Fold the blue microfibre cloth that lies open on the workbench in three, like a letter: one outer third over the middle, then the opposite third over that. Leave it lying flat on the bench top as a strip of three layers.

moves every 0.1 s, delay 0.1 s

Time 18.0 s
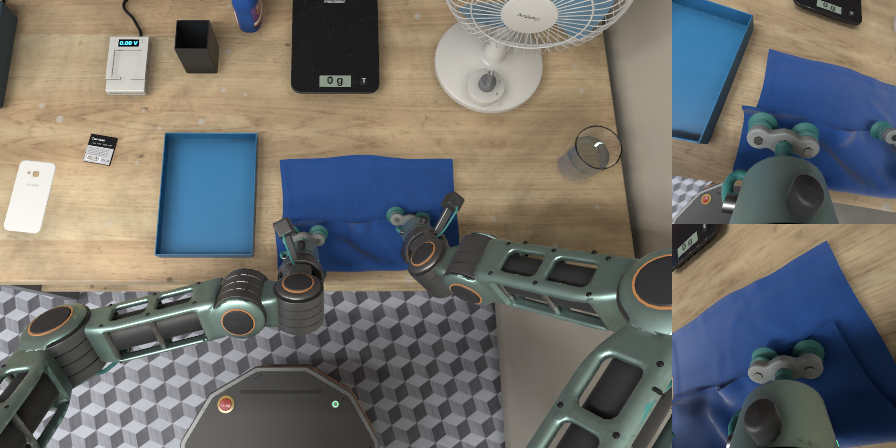C576 R524730316486577563597524492040e575626265 L481721304499572570600500501040e399693257

R500505501500500501500 L482501502498509496500
L476502503497511495500
L474501503496512495500
L473500502497514496500
L471499502497515496500
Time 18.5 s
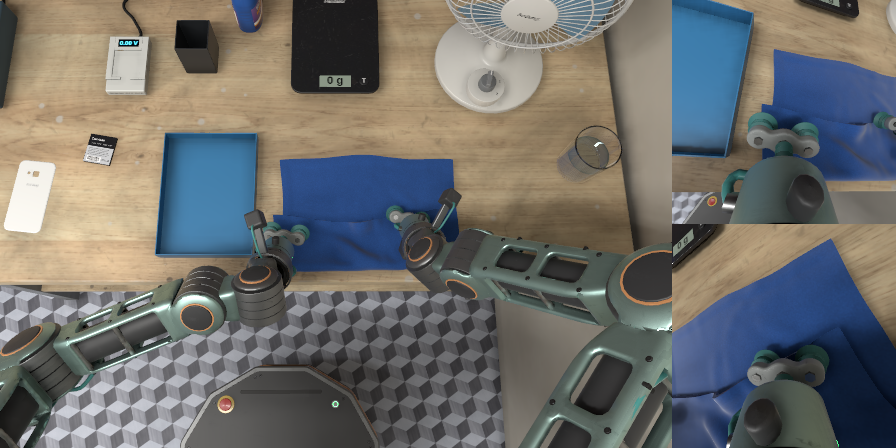C576 R524731318487577562597523492040e574627266 L472721305514574565599493486040e388700248

L472499502497513497500
L476499501497511498500e513520464
L480499502498510498500e496499500
L486500502498506499500e485490519
L491501502
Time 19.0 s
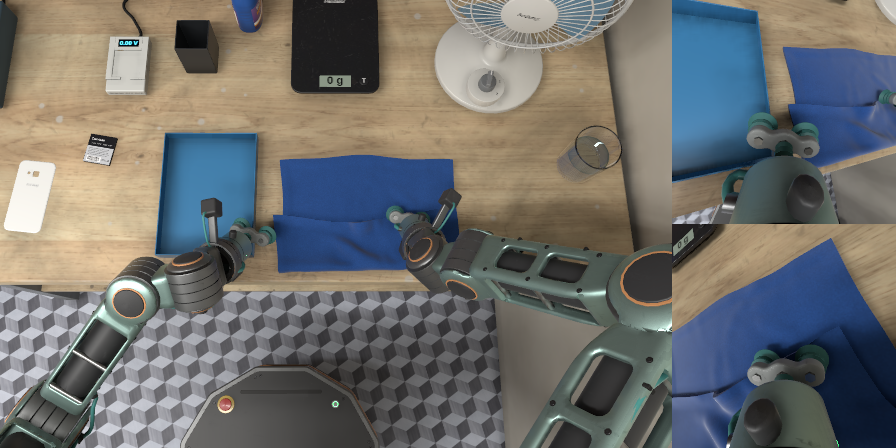C576 R524731317486577562597524492040e574627266 L460720305531576557593487466040e386710232

L498502501499501500500
hold
hold
L501500501
hold
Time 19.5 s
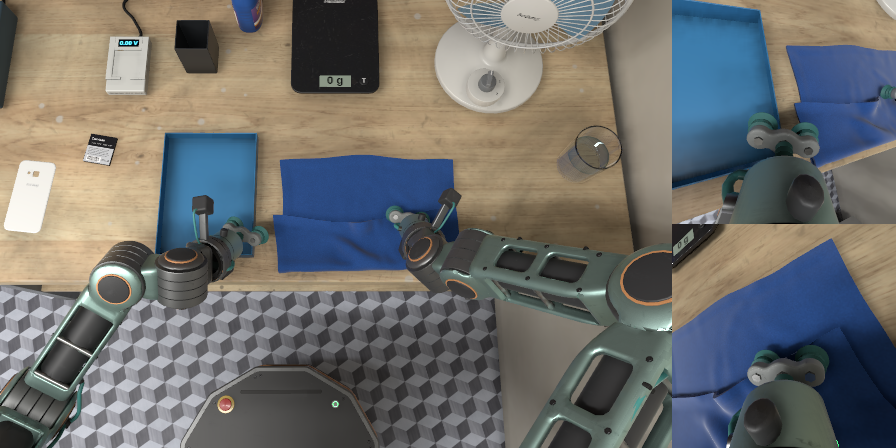C576 R524731318486577562597524492040e574627266 L457721305534576555591486462040e383708235

L501500502
L501500503
hold
hold
L503500502
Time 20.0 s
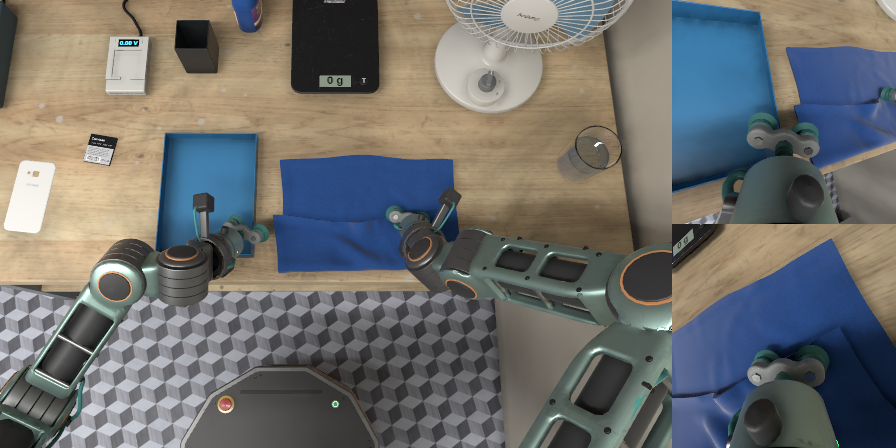C576 R524731318486577562597524492040e574627266 L457721306534576555591486462040e383708236

L518499513500499497500e497488521
L533498524500499495500e497475540
L540498532501498494500e503469545
L541498533500499493500e515475536
L541497532500499493500
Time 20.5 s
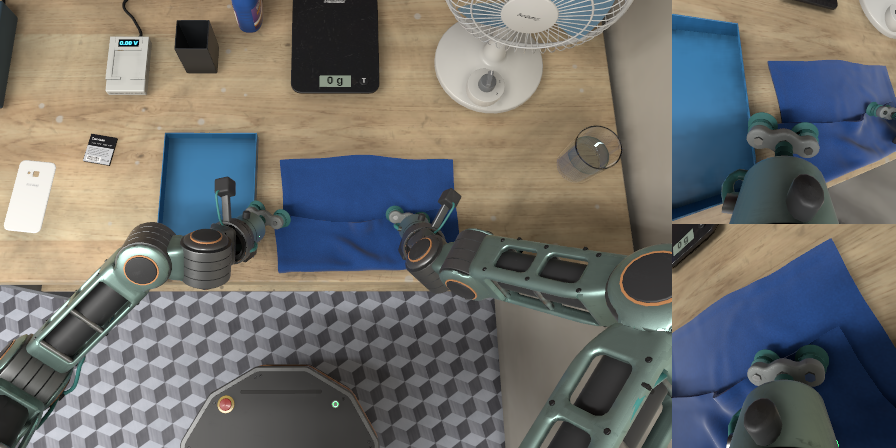C576 R524731318487577562597524492040e574627266 L469720314537574555591482463040e384699249

L539499529500499493500
L527513520
L513527511
R501500497 L507531510501500499500
R502496495 L508527512
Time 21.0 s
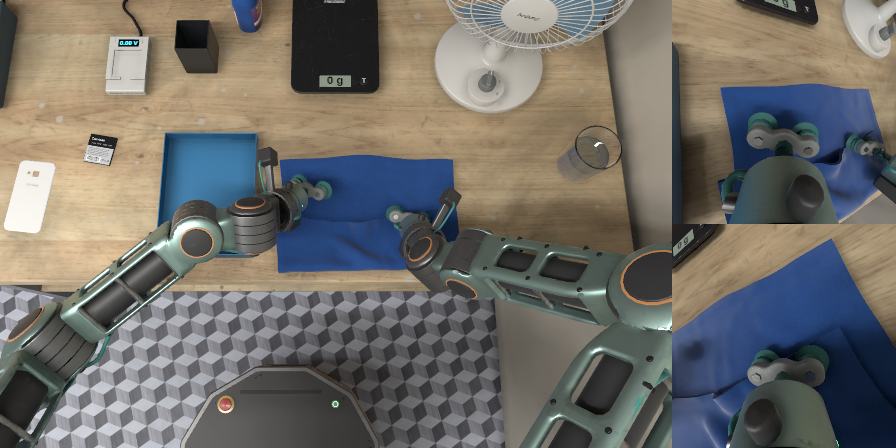C576 R524731318486577562597524492040e574627266 L484725326543571555590474464040e394693257

R507497496 L506516509
R512500498 L503507504
R515502499 L499504501
R516502499
R516501499
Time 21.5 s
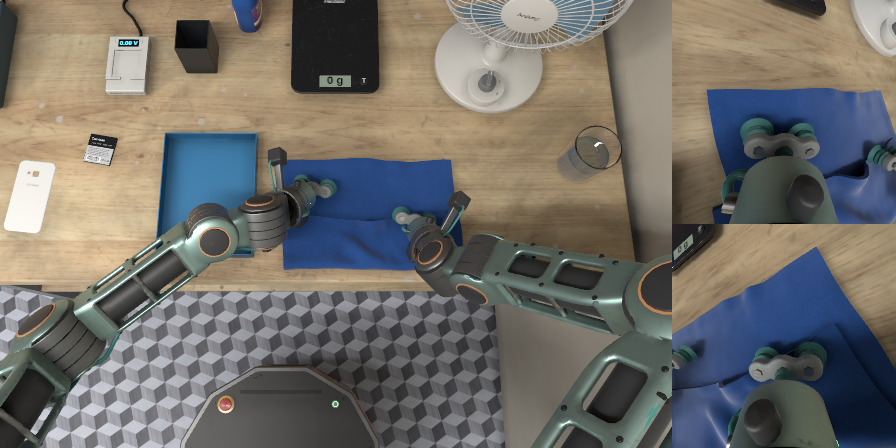C576 R527730316486577562597524492040e577626263 L487731329543571556590474464040e398692258

R516501499
R511502500
L499504501
hold
hold
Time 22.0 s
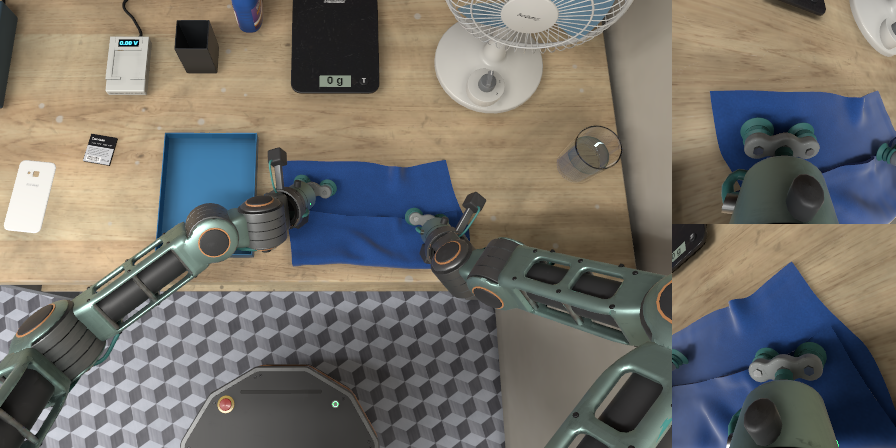C576 R533730316486577563597524492040e581626260 L487731329543571556590474464040e398692258

R502488500 L499488500
R502477502 L499474497500502500500
R499479512502502500500 L500475479502511497500
R497488521503504500500 L500486458504521496500
R495494527503505500500 L500494446505526495500e467513483
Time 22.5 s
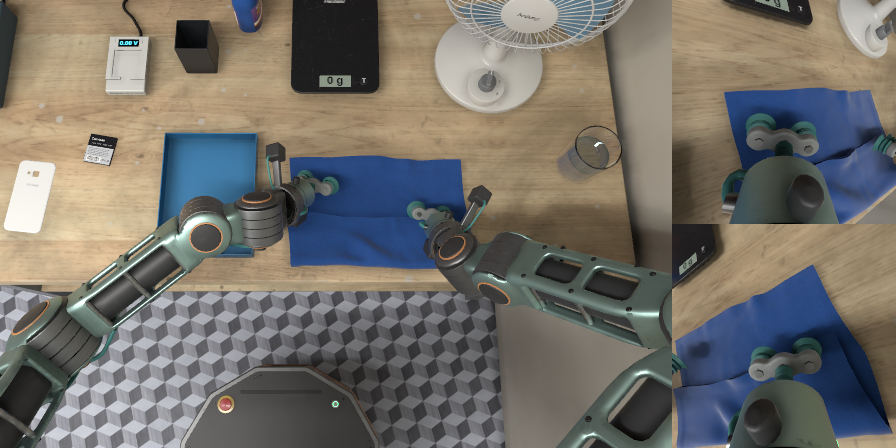C576 R533723318487576563597524491040e582621258 L487724326547570554587473458040e395692258

R495495528503505501500 L500495445504528494500e469511483
R497496528503505501500 L502496445503528493500
R498498526503504500500 L503498448503526493500
R498509518502503500500 L504509466502517496500
R498521511 L506520488500508498500
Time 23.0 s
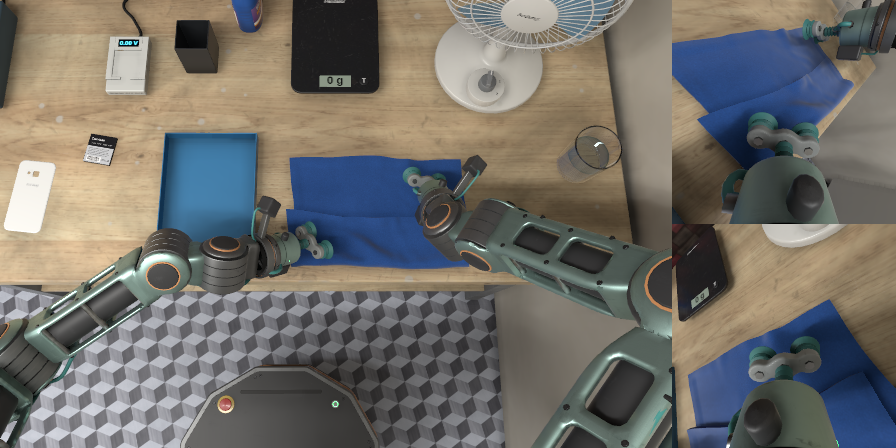C576 R531721332492573568595526484040e575622264 L488721298574560530556470423040e379697251

R499527512 L512525502e513507495
R501526515 L517524505
R505516511501503500500 L513514504
R511508504500507500500 L504507502
R515505501500509500500
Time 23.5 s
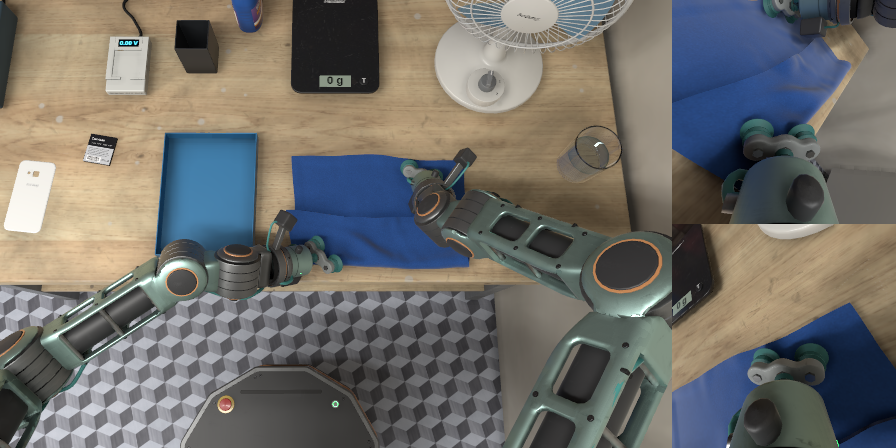C576 R531731339493572569595526482040e569631269 L493730296577559525550470419040e384699249

R517505501500509500500
R518504502500509500500
R516504502500508500500
R511504501501505500500
hold
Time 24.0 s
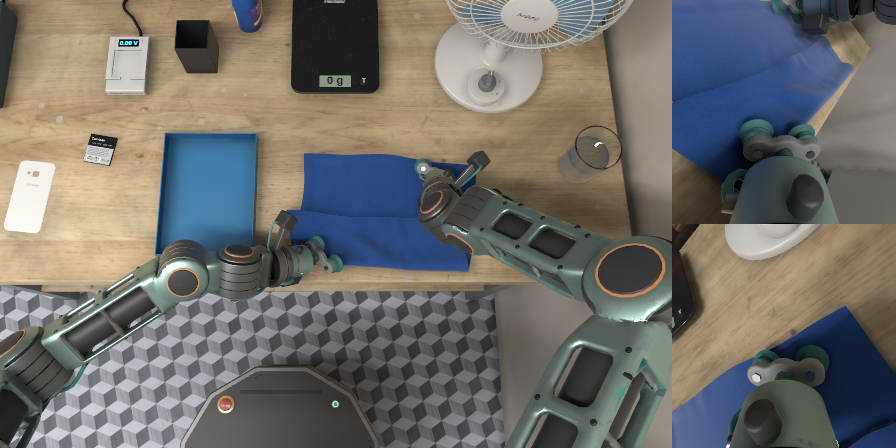C576 R538731339504572569591526467040e570632269 L493730296577559525550470419040e384699249

hold
R502504501500500500500
hold
hold
R502489501e513499491
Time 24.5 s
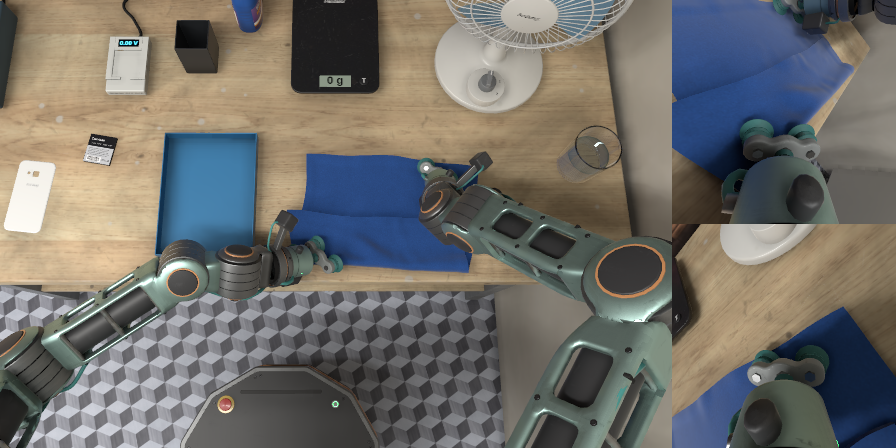C576 R539731340506572569590526465040e570632269 L493730296577559525550470419040e384699249

R502476497e521493485
R498477479500497501500
R493487458498495501500
R490494446497494500500
R491498448498494500500
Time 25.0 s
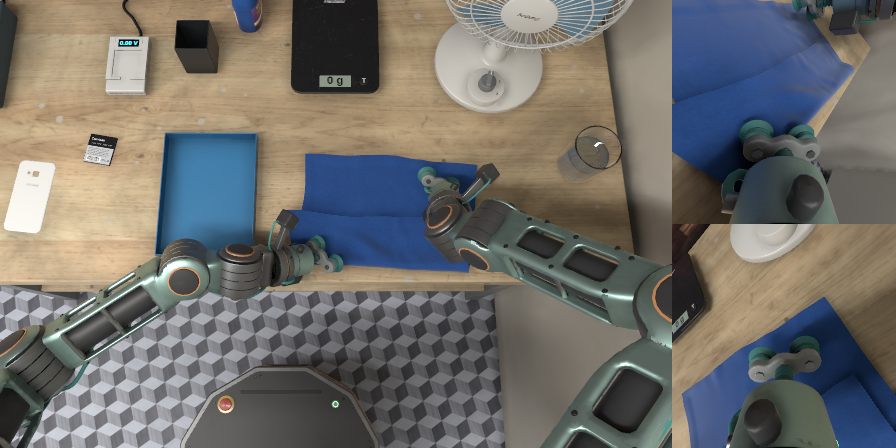C576 R538723328503573568592526469040e579628261 L493730296577559525550470419040e384699249

R495510467
R500522487
R506519499
R512509500499500500500
R517502498
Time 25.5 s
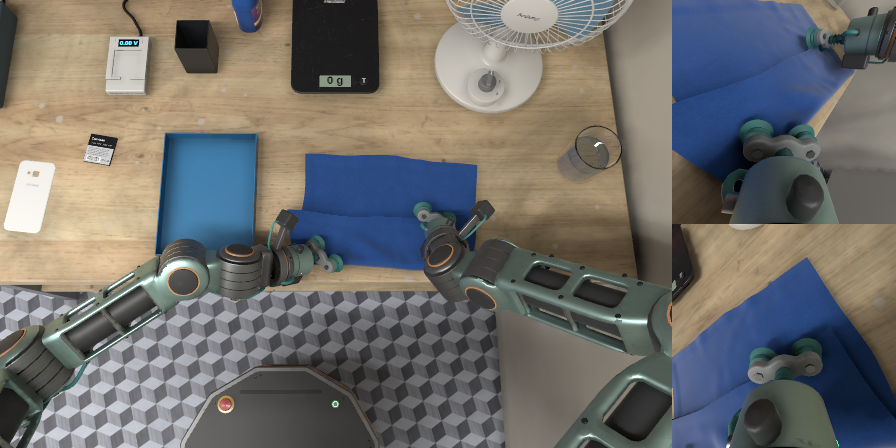C576 R537728317500574567593525472040e584630257 L493730296577559525550470419040e384699249

R517501498
R511501500
R505501501
hold
hold
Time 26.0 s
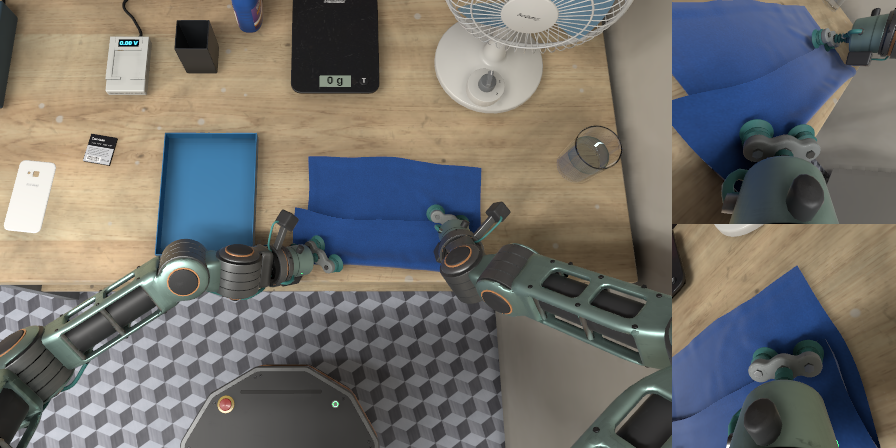C576 R543729316500574567593525472040e587630253 L493730296577559525550470419040e384699249

R500489502
R500479505
R498484513501504500500
R495497521502509500500
R493504526503512500500 L499504501
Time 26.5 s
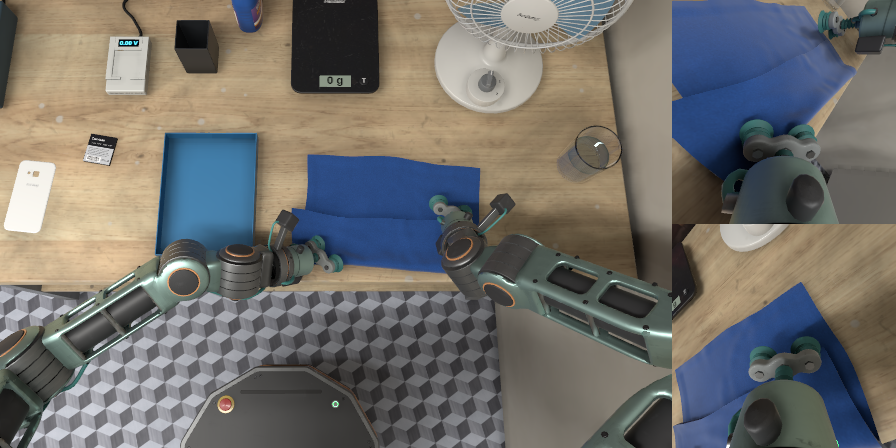C576 R542723319502574567592525469040e588627253 L493730296577559525550470419040e384699249

R494506526503511499500e481512521
R497511519501507499500e488517512
R501516513500503500500e493517506
R502518510
R502517509
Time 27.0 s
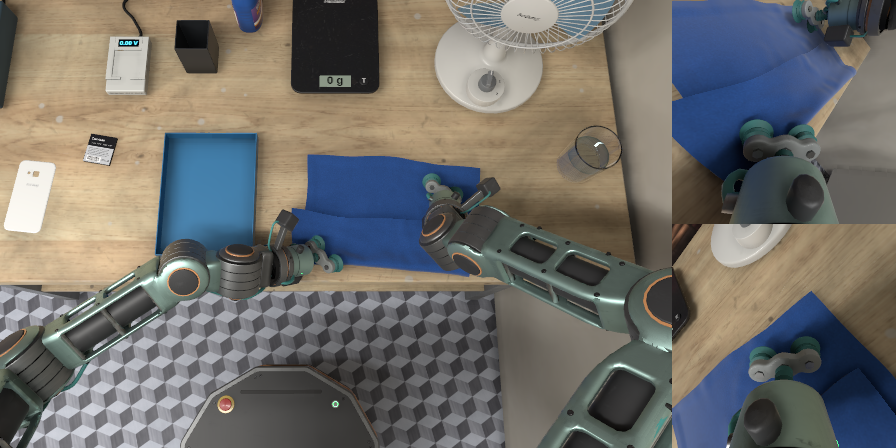C576 R541728329512572568587526458040e580633261 L493730296577559525550470419040e384699249

R501511505 Le494489509
L500504501e489479520
R501505500 Le488473526
Le490472526
L500503501e493470525
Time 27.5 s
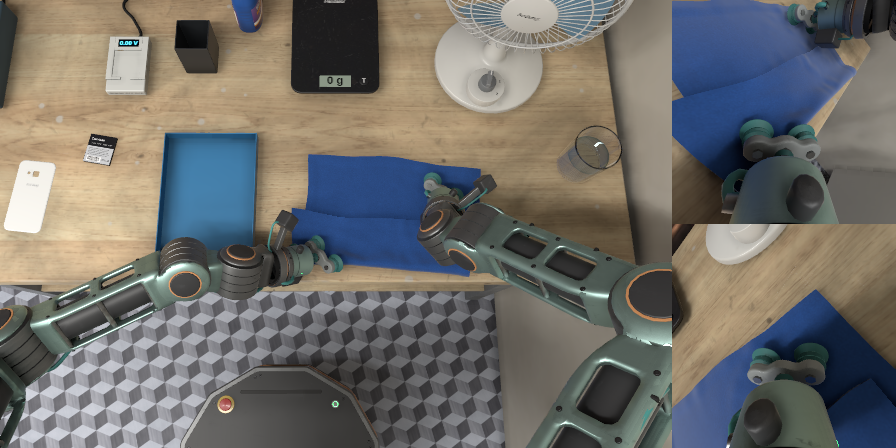C576 R541731331512572568587526458040e577635263 L493730296577559526550470419040e381692256

Le496470524
L501503501e499469524
Le502468523
R499504503501498500500 L502503499500499499500e505471519
R490504512501492500500 L505503490500493499500e507485510
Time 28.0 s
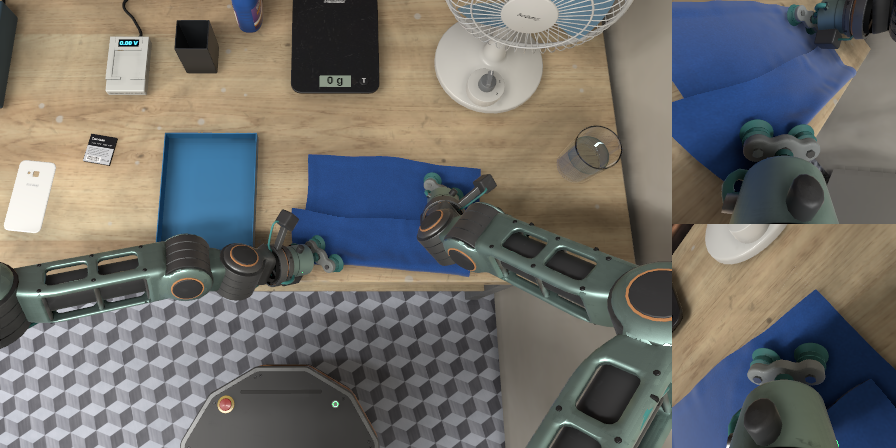C576 R541731331512572568587526458040e577635263 L493730296576559526550470419040e380676269

R478504522500485501500 L509503481499487499500
R470505528500481501500 L512504478499484500500
R468504529500481501500 L513504483499483500500
R474504526501485501500 L514503491499486499500
R480504522501488501500 L513503498499489499500
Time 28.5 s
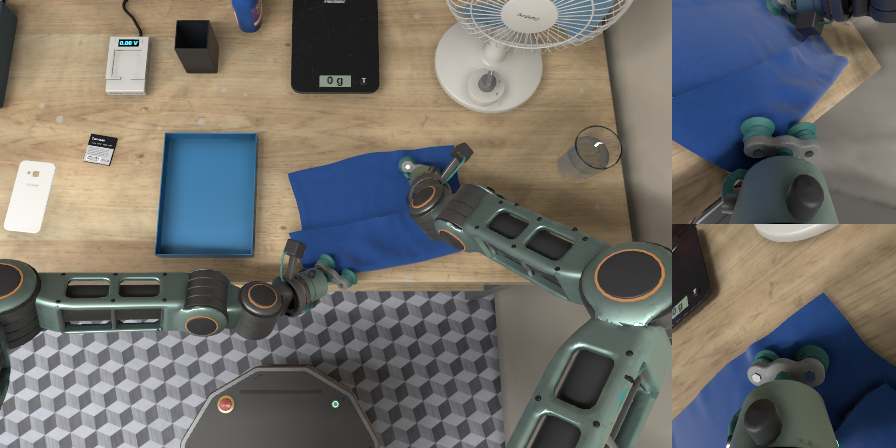C576 R529731342494573568595525482040e571635268 L498731289569559543568470433040e385676270

R483504520501489501500 L513503502500491500500
R481504521501489501500 L515503503500491500500
R475505523501486501500 L520503505499488499500
R468505524500482501500 L525503506499484499500
R463505519500481501500 L528503505500483499500
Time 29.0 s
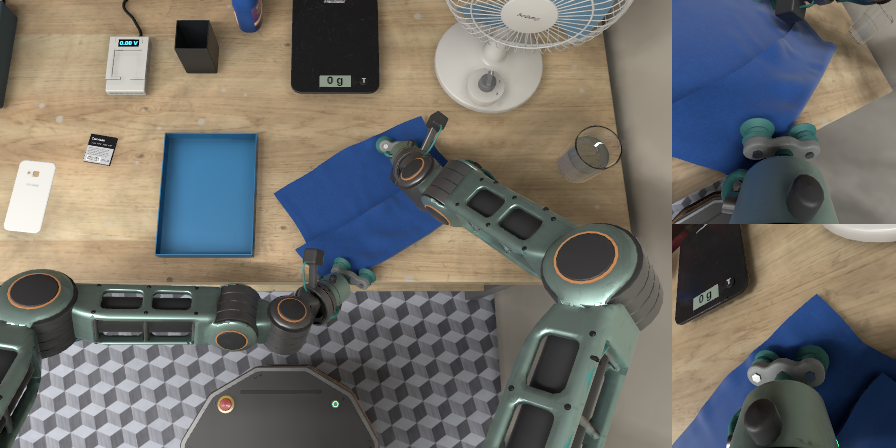C576 R518731353479572566597525503040e562637273 L506731290560559554579470446040e395681267

R461505513500481502500 L529503505500483500500
R460505505500480502500 L528503505500483500500
R458505498501480501500 L527503505500482499500
R457505490501480501500 L525503505500482499500
R460502486500482501500 L522499505500484499500
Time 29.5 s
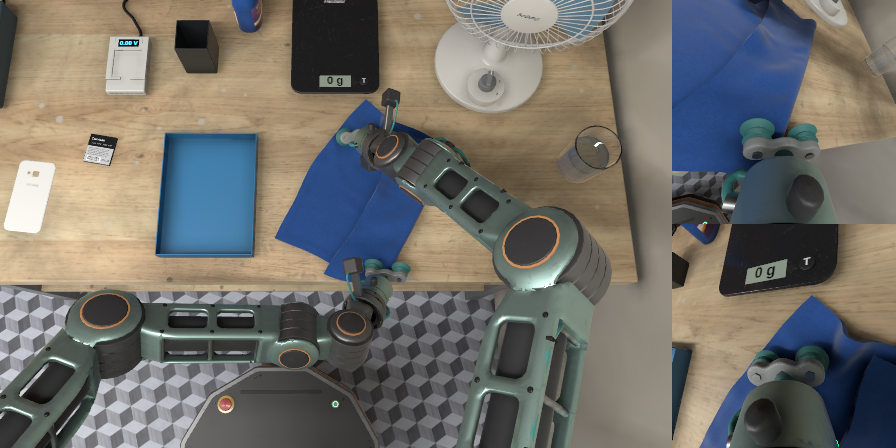C576 R498731356459572555590525535040e551639278 L520731292541559570591470472040e417685261

R475488490500489502500 L514486503500490499500
R494477493500497502500 L501475504500498499500
R516477481500508501500 L481477511500507500500
R532484465500516500500 L464486517500513500500
R539489456500519500500 L456491521500516499500e438501516
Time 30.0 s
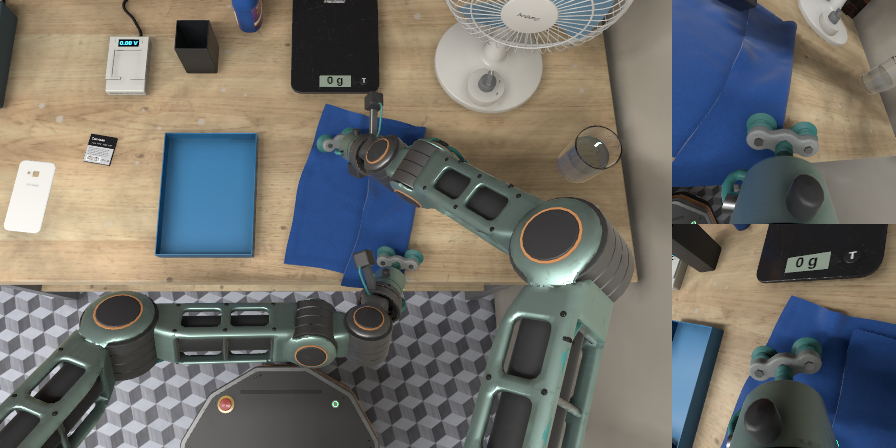C576 R494724348455572553588526539040e553632278 L520723296537559571592470476040e422684260

R541490455500519501500 L456492521500518499500
R542492456500520500500 L457493522500518500500
R541492456500520500500 L457493522500518500500
R541491456500520500500e533490473 L456492522500518500500
R537492459500518500500e529493474 L460493520500516499500
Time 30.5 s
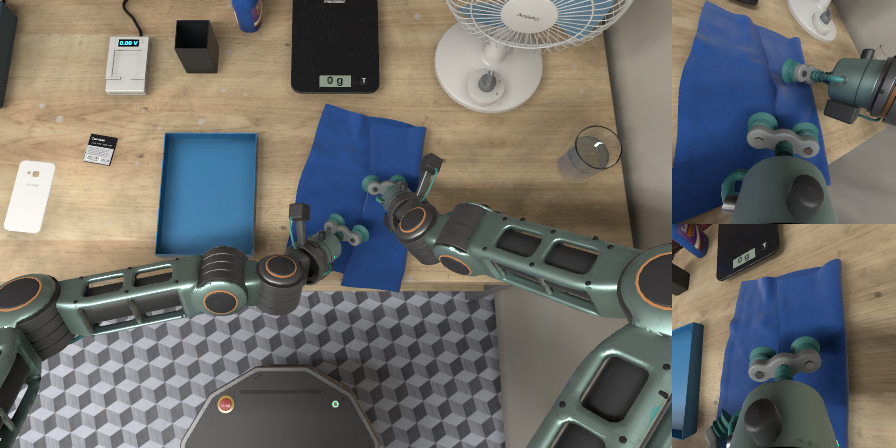C576 R515719325476572565596526507040e575625265 L498719307558559557581470449040e391683266

R522495475500511500500 L475496512500510499500
R509499491
R502501500
L500501501
hold
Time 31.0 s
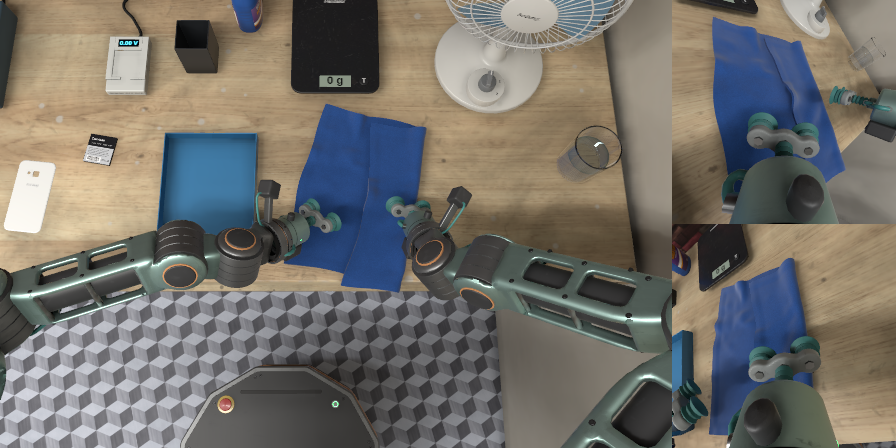C576 R524717317485572568596527494040e583623257 L489717311564558549574469440040e379679267

hold
L499500499
R500500499 L498500498
hold
hold
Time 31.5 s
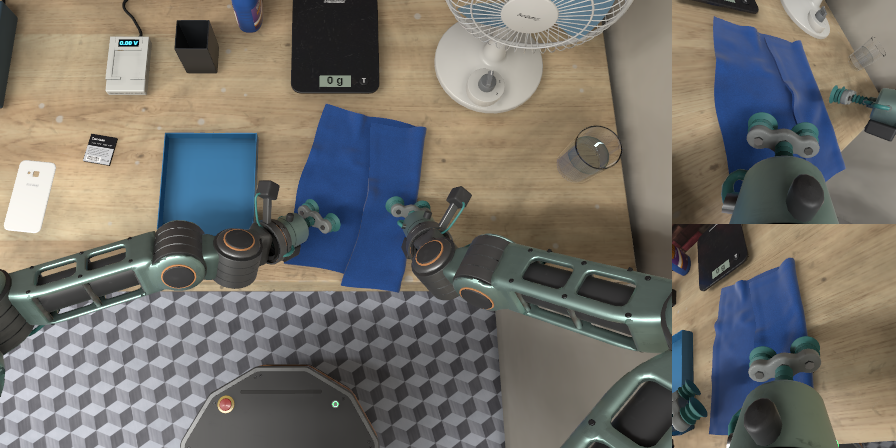C576 R523717316485572568596526494040e583623258 L489717310564558549574469440040e379679267

R500499500
hold
hold
Le500488509
L501500500e500477515
Le501472517
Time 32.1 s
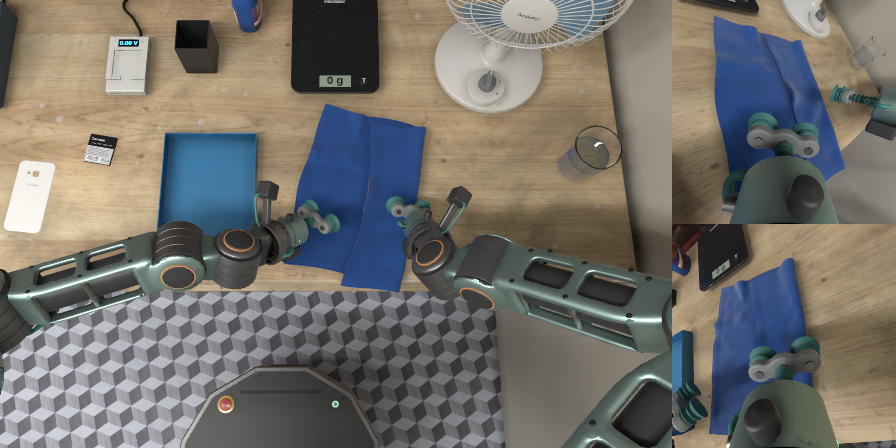C576 R523717316485572568596526494040e583623257 L489717310564559549574469440040e378677268

R499500499500501500500 L501500502e504472516
R493502489500505499500 L507502520500502500500e514474516
R484504478500510499500 L515504542500505500500
R479505473500513500500 L519505554500506500500
R479506473500513500500e477515520 L519505554500506501500
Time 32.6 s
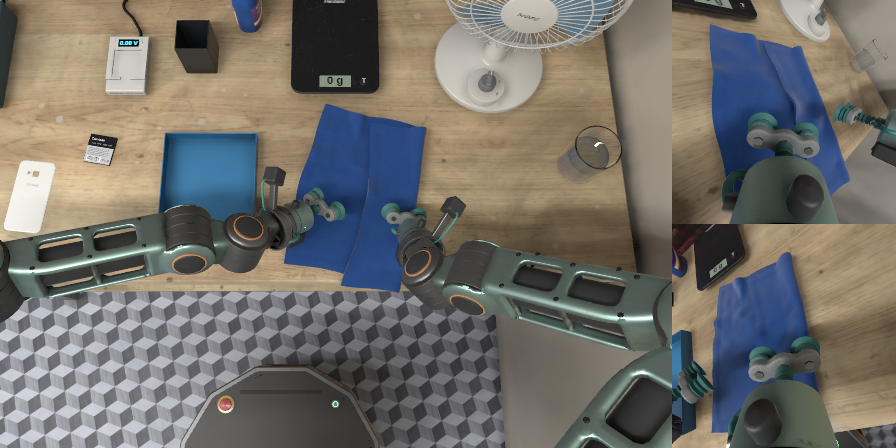C576 R520718312490572569596526487040e581624260 L492718319566558548572470438040e384664276

R482505479500510500500e489529510 L514503541500504501500
R488503486500506500500e504541494 L509502524500503500500
R493501491500504500500e512547485 L506502514
R492501492500503500500e510555480 L505501513500501500500
R495501493500503499500e508560475 L505501514500501500500
